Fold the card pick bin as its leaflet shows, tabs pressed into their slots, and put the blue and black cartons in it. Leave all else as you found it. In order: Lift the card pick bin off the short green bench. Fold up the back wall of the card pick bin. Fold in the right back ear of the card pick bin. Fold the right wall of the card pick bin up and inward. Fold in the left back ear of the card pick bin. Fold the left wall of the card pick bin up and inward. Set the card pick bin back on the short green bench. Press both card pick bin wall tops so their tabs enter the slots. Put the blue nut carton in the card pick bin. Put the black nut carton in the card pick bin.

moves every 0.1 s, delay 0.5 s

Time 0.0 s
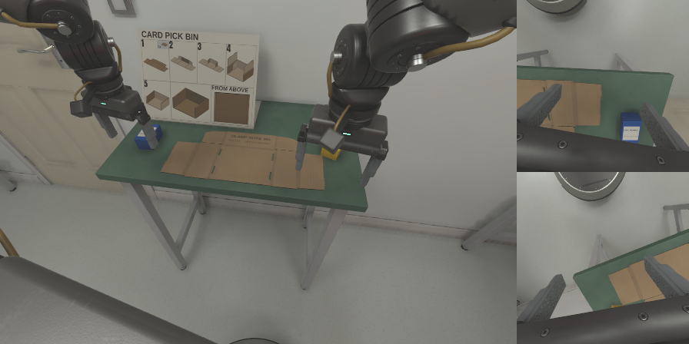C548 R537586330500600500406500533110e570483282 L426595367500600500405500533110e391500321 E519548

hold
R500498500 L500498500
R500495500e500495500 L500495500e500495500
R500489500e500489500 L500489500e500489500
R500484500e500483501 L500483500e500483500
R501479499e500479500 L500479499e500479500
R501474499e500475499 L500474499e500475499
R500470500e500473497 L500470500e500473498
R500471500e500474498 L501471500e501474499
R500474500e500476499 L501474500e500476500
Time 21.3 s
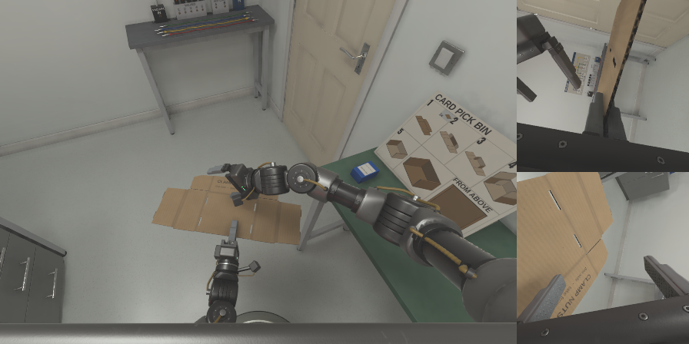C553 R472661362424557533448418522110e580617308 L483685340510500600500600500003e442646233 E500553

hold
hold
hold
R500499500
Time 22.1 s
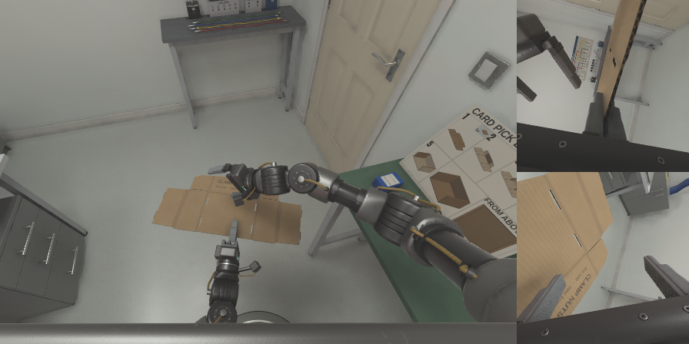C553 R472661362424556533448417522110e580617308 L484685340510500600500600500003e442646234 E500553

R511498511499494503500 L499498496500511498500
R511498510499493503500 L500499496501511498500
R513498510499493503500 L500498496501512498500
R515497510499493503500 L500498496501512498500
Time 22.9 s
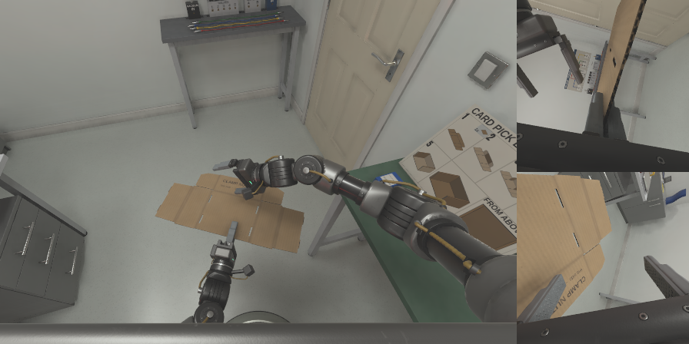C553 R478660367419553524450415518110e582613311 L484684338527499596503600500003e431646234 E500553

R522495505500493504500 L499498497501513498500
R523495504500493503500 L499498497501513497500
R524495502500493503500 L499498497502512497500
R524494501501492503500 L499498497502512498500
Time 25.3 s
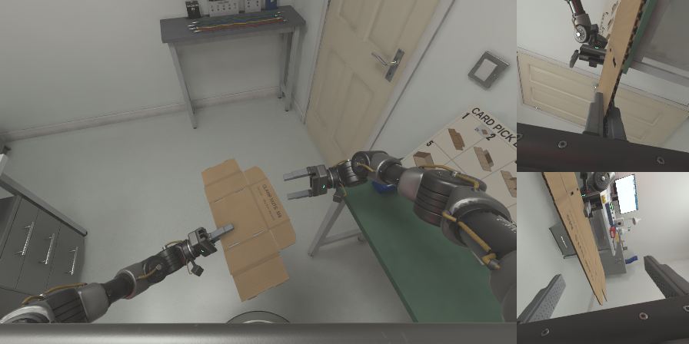C553 R525664359403519488481402498110e596604314 L482681334589482542519598501003e402636265 E500553

R475496487499500503500 L508500500499499502500
R481486491 L508500500499499503500
R487477494500499503500 L508500501500499503500
R491473495500499503500 L509500501500499503500
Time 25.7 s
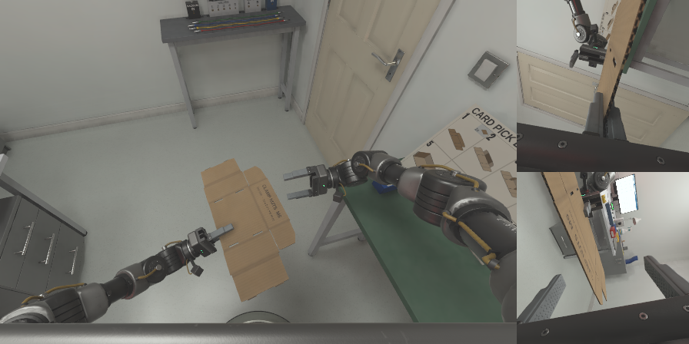C553 R522664358402518488482402499110e596604314 L483681333589482542519598501003e402636265 E500553

R488473493499499504500 L510502501499499504500
R482477491499499504500 L510502501498500505500
R476484487499499505500 L511502501498500506500
R473490486499499505500 L511502501498500505500e497497505
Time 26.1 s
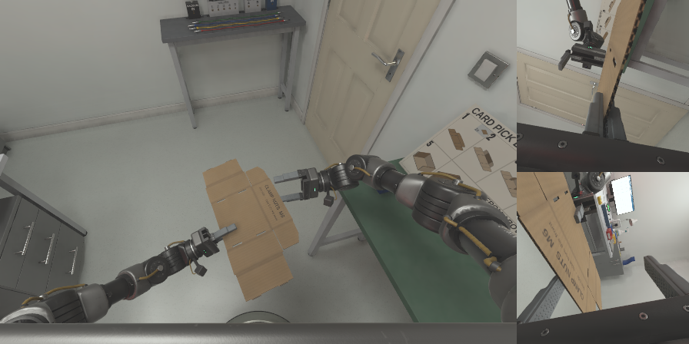C553 R516660355402516488484401499110e599607311 L486681334589485544516599501003e402636264 E500553

R476498486499499504500 L511502500498500505500e499498504
R484502491499499504500 L511502501e499498504
R508504502500501503500 L509502500500501504500e501498505
R530505514502503503500 L508502500501503502500e502498509
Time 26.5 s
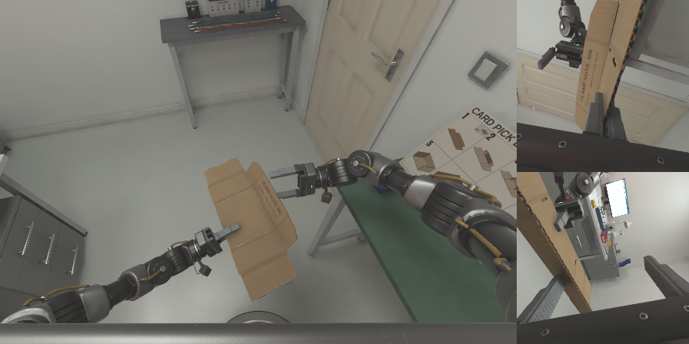C553 R510652353402512487488401499110e601608308 L488681334589488545513599501003e402637264 E500553

R540513521503504501500 L506501500503505501500e503497511
R533526518503504501496 L505500500504506500500
R515539512503505500500 L504500500504505500500
R499545506504505500491 L502501500503505500500
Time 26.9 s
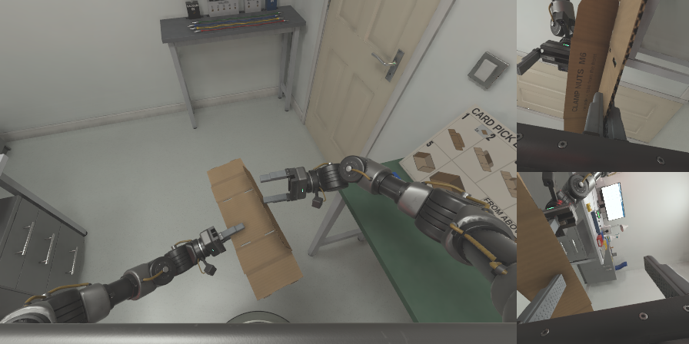C553 R508653350401509487491400500110e600611307 L492682334589493546508600500003e403637265 E500553

R480536499504505499500 L503501499503505499500
R469520496504505499495 L503501499503505499500
R463508495503505500500 L504500499504505500500
R465504495503505500497 L504500500504505500500
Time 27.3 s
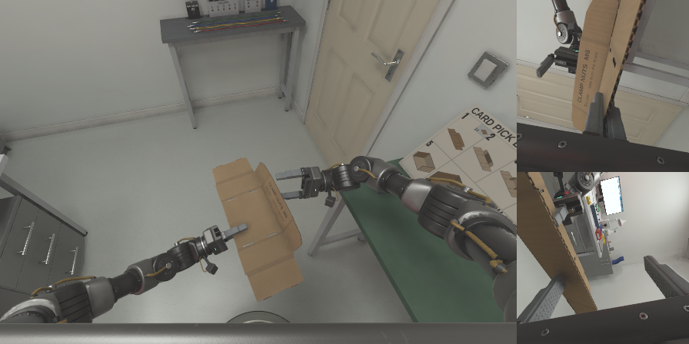C553 R518663356401508493492400496101e597609309 L494682334592491539508600504003e404636269 E500553

R472502497503505500500 L504500500504505500500
R481501498504505500497 L504500500503505500500
R486500498504505500500 L504501500503505500500
R489500498503505500500 L504500500504504500500
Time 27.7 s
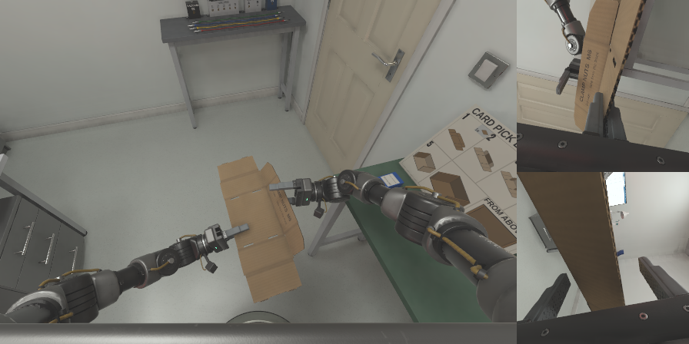C553 R509670355400509498492401492096e589616307 L495683334594489533509599507003e407635273 E500553

R493500499502504500500 L504500500503503500500
hold
hold
R499500500500500500470
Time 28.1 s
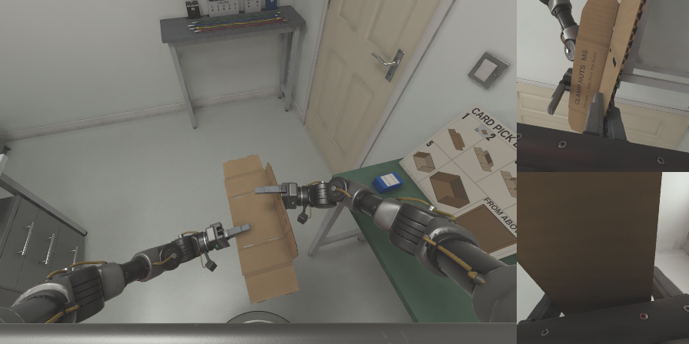C553 R500671354400508505491401488090e588620302 L496683334596488526509599511003e409634277 E500553

hold
hold
hold
hold
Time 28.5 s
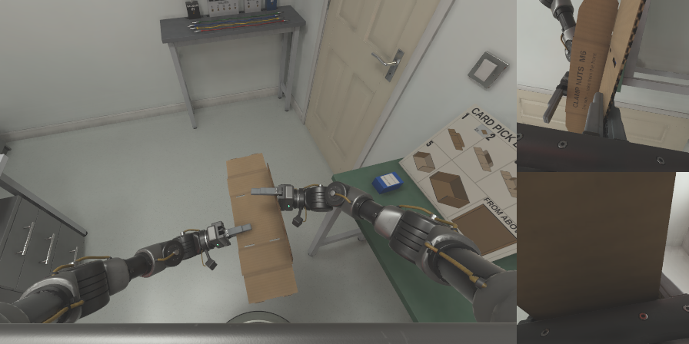C553 R498671354401508508491401487090e588622300 L497683334596487524510599513003e410634279 E500553

hold
hold
hold
L500500500499500500528
hold
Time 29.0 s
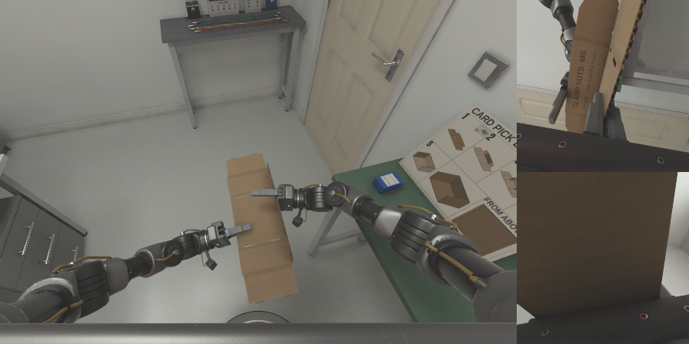C553 R498671354401509508490401486073e588622300 L497683334596487524510599513003e410634279 E500553

hold
L500500500
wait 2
R501500500500501500500 L490501498501502500500
R502500501501504500500 L471504495501504500500
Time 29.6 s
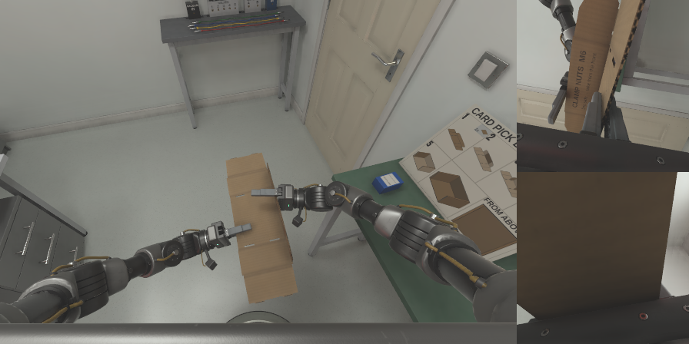C553 R498671354401508508491401487073e588622300 L497683334596488524510599513028e410634279 E500553

R504501501501506500500 L454507493501505500500
R504501502501508500500 L447507493500505501500
R504500501501508500500 L458503493499501502496
R504500501501508500500 L477497494498495503500
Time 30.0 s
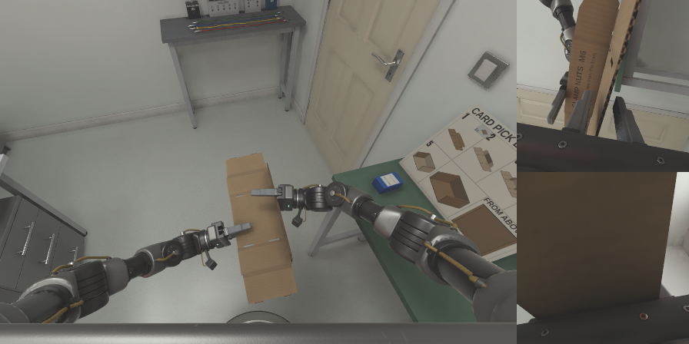C553 R498671354401508509491401487073e588622300 L495683334597488523510599513031e409634279 E500553

R505501501502508500500 L494493493496490503494
R505501501502508501500 L498491493496488504500
R505500501502508501500 L497490493496488504500
R505500501501508500500 L496490493496488504500
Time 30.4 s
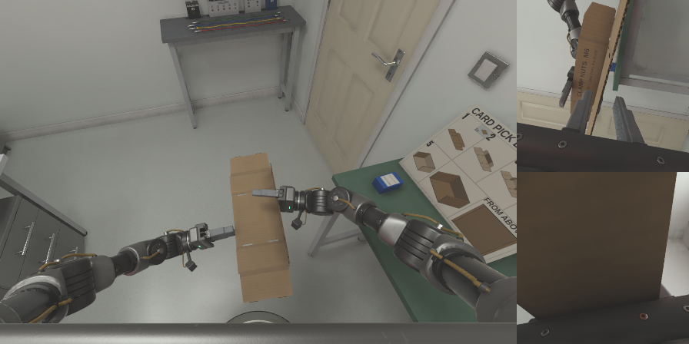C553 R500671355402508519489402486073e592626294 L478685331598489519508599512030e402631279 E500553

R505501501501509500500 L495491493496488504495
R505501501501509500500 L494492493496487505500e482495474
R505501501502509501500 L493491493496487505500e484495475
R505500501502508500500e503506486 L493491493496488504500
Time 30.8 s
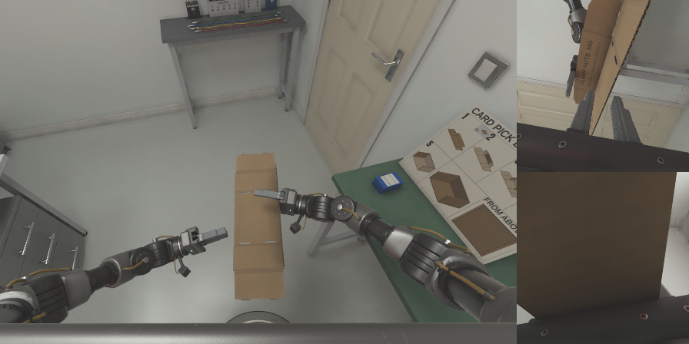C553 R501672356404507528488402485073e593629288 L477683329594495532502600508025e391630268 E500553

R504501500501508500500e503506486 L494492493496488504495
R504500501501508500500 L496494492496488504500
R504501500502508501500 L502496490495488504497
R504500500502508501500 L508498488494488504500
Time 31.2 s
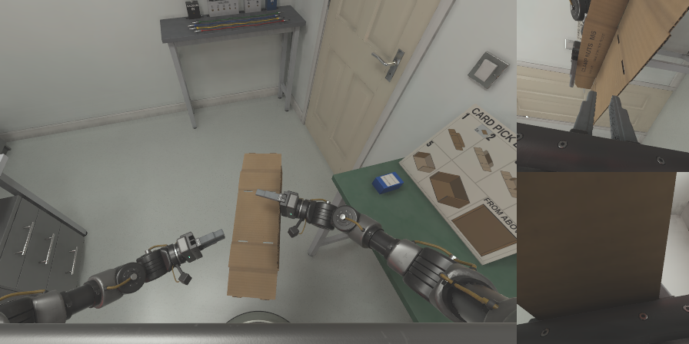C553 R503672356408507539486402485073e595633281 L475679327588503547495600503020e384628258 E500553

R504501499502508500500 L514500485492489503500
R505500500502509500500 L518502483491489503500
R505501500502509500500 L518504481491490503497
R504501500501508501500 L517505480491489503500
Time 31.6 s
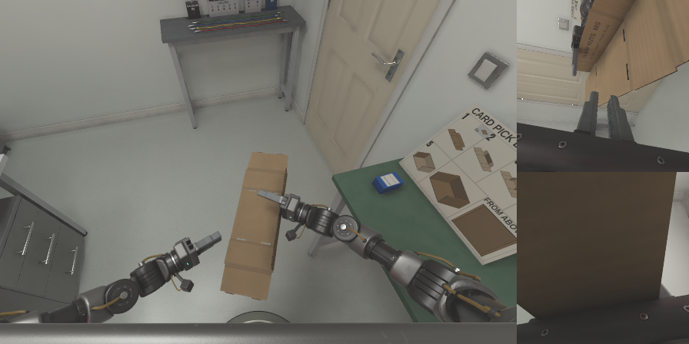C553 R505672356413505549485402484073e596635275 L474677323578512561489599494012e381627248 E500553

R504500500502508501500 L515505478491489503500
R504501499502508501500 L514505477492489504500
R504501499502508500500 L513505476492490504493
R504501500502508500500 L514506474492490504500e524508473
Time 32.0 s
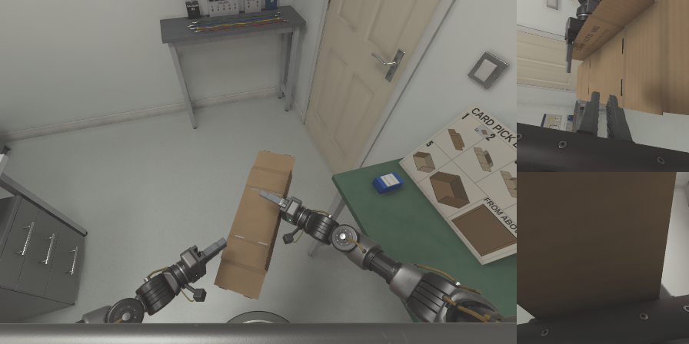C553 R506673356419504559483403484073e594637269 L480678317568523570486597481007e385630240 E500553

R504500500502508500500 L518507472492492504500
R504501499502508501500 L526508470493496505500
R504500499502508501500 L531507474495501505500
R504501499501508501500 L534506483497504504500
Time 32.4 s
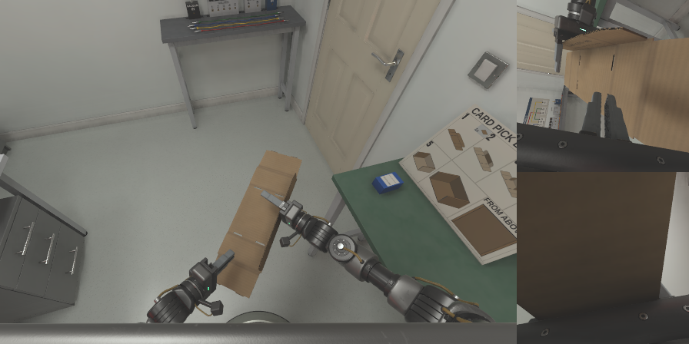C553 R508673356426502567482403483073e592640264 L485680308556534575485594469000e392634229 E500553

R503501500501507500500 L530503499498506502500
R502501500501506500500 L522500519499506501500
R502501500502505500500 L512497526500505501500
L505498518
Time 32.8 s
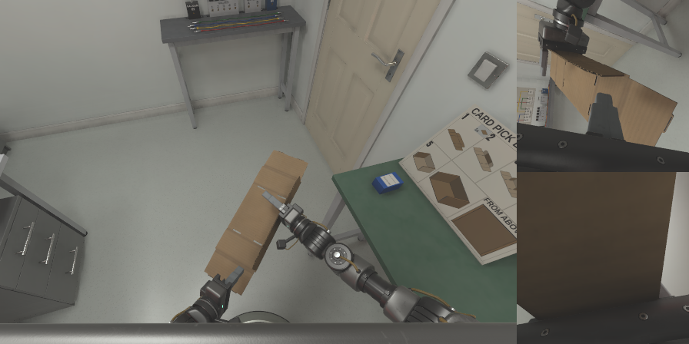C553 R510673356433499574481403482073e589642259 L494683298551543574481590461000e403637221 E500553

L502499506
hold
hold
R500499500499501500500 L489501506501502501500
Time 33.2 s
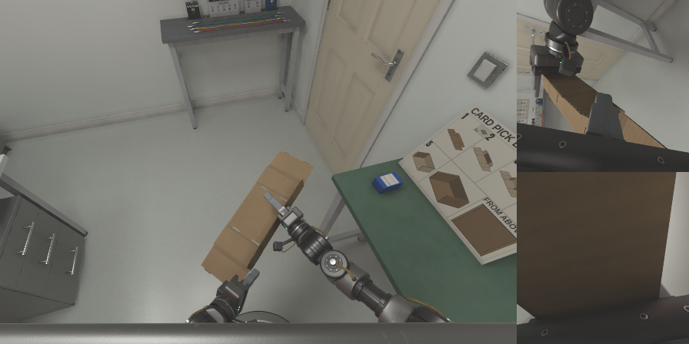C553 R510673356438498579480404482073e586643255 L502683302555545571477589461000e408640226 E500553

R500500501499502501500 L478503513500504502500e475494519
R501500500499503501500 L471502522499505504500e468492527
R501500500500504501500 L475499526497505504500e472491532
R501500499499504501500 L482495533496504504500e479492536
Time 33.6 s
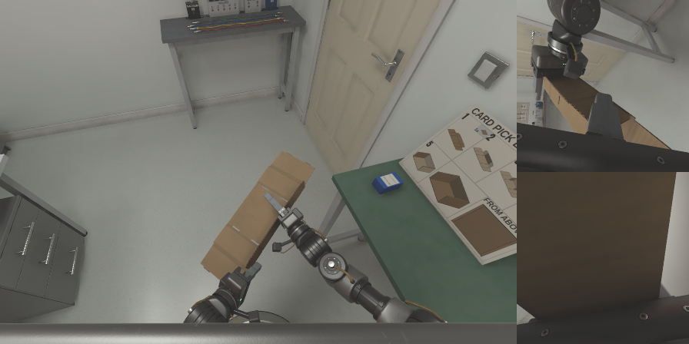C553 R511674356439498579480404482073e585643255 L503682304555545570476589462000e408641228 E500553

R501501498499503501500 L492492536495504504500
R502501498499503501500 L503491538495504504500
R502501498499504501500 L513489536495504504500
R501501499500504500500 L524489526496505505500
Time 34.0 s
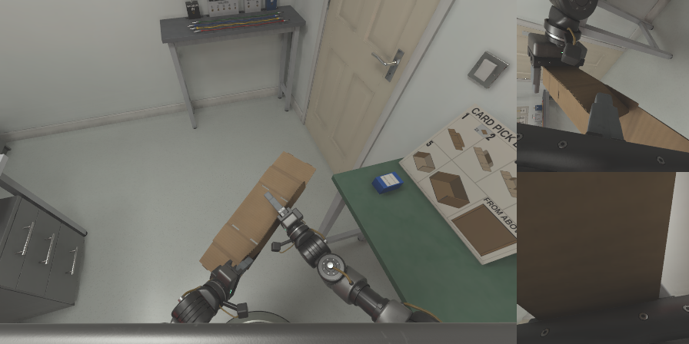C553 R511673356442498582480403483073e584644253 L494683310557548566471588462000e399638235 E500553

R500501498500504500500 L530489516496505505500
R500501497500504500500 L531491506496505504500
R502500498499505501500 L525494498496504503500
R501500500499506501500 L514497496497505502500e506499514
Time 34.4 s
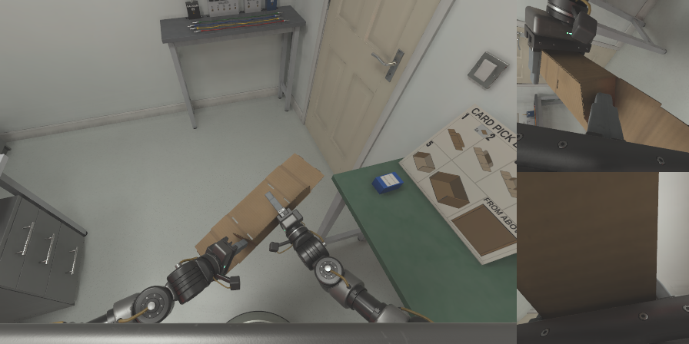C553 R512674356448498585481403486073e582644250 L495680325558556559463583457000e396636250 E500553

R501500500499506501500 L501498497499505501500e495495512
R500500502498504502500 L481500500500503499500
R501500503497501503500 L463502499501500498500
R502500504496499503500 L453501490502498496500
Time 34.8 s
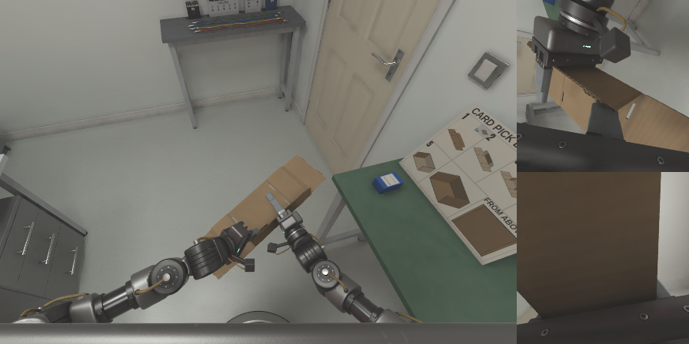C553 R512674355451499587481403488074e580645248 L504677327558562554456579456000e404638260 E500553

R502500503496498503500 L458498478505498493500
R502500502496498503500 L472498467507498490500
R503500502496498504500 L487499462509497489500
R502501503495498504500 L500499460510497489500e498501450
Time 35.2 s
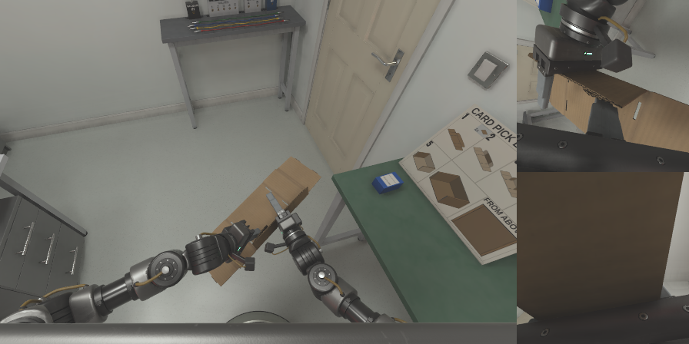C553 R513674356455500589483402491073e578645247 L498677327559562551455578457000e398635261 E500553

R503501504495498504500 L508499460511496489500e506503453
R502501504496497504500 L512499459511496489500
R502501503496497503500 L513499460511496489500
R502501502496497503500 L513504465511497490500
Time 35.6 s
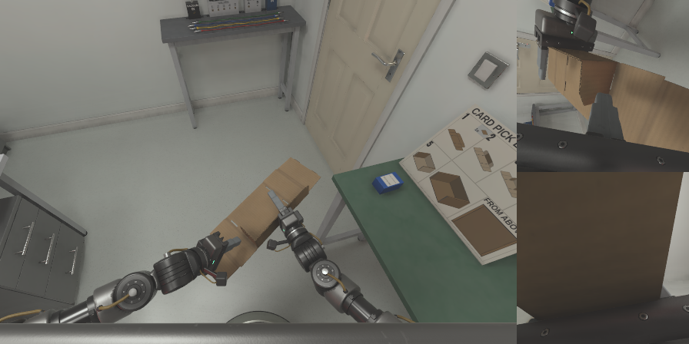C553 R514674357452503588488401497073e580645248 L487676315565549558467587463000e387631246 E500553

R502501502496498504500 L513510473511497490500
R502501503496498504500 L511521482511496490500
R501502503496498504500 L508527491510496490500
R501501503496497503500 L500527501509497492500
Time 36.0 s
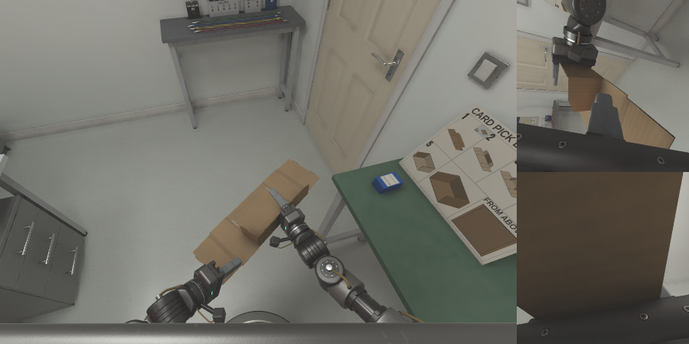C553 R514675358449506586493400502073e581645250 L491676300568531567481595475000e389632229 E500553

R501501503496497504500 L490521511506497495500
R501500504496497504500 L479509522502497498500
R501501503496497504500 L473499530499497501500
R501501502496498503500 L474489535497497503500
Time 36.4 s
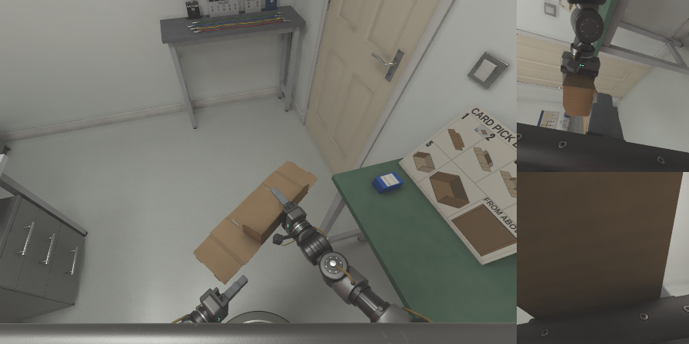C553 R515675359447507584497400507073e583644251 L494683293567515572493599486000e399636221 E500553

R501502502496498503500 L483483535496498504500e480495518
R501501502497498503500 L493479532497498504500e485496517
R501501502497498503500 L499480528497498503500e491498516
L501486517
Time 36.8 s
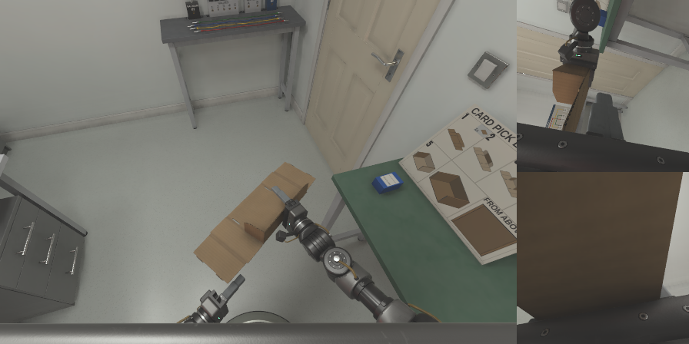C553 R515676360442509581502401512073e585644253 L487687302565509576497600490000e401637223 E500553

R500500500499499501500 L500494507499499501500
hold
L500500499
hold
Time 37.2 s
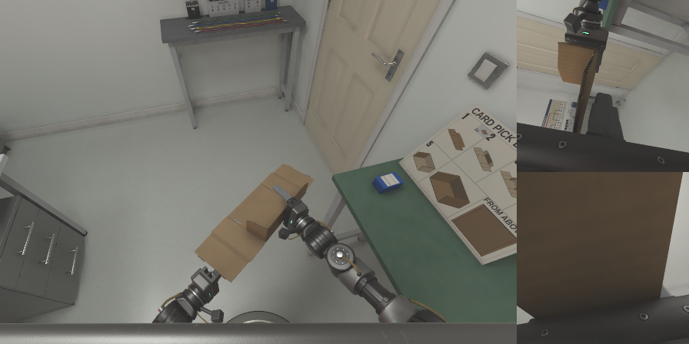C553 R516676361440510580505401516073e586643255 L484680312562515577493599487000e396636229 E500553

R500500500501500500500 L500495502501499500500
R501500501502500501500 L499487506502498501500
R501499500503500501500 L500480510503498502500
R501499500504500501500 L503478512503498502500
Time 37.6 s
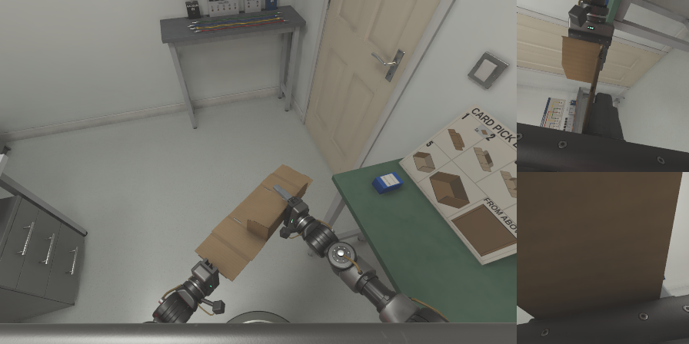C553 R516676361440510579506402517073e586643255 L484679314562516577492599486000e395636230 E500553

R500499499504500500500 L508478515503499502500
R500500499504500500500 L513480518502499502500
R500500499505500500500 L517484521501499503500
R500500499505500501500 L520489523499500505500
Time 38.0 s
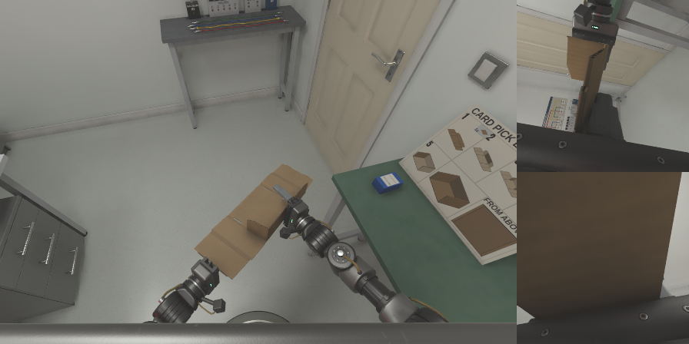C553 R516676361440508579507401516073e586643255 L484675316560515579491599487000e395636230 E500553

R500499499505500501500 L519492522497500506515
R500499499504500501500 L516492518497500506500
R500500499504500501500 L513492513498499506535
R501500499504500501500 L511491509499500505500
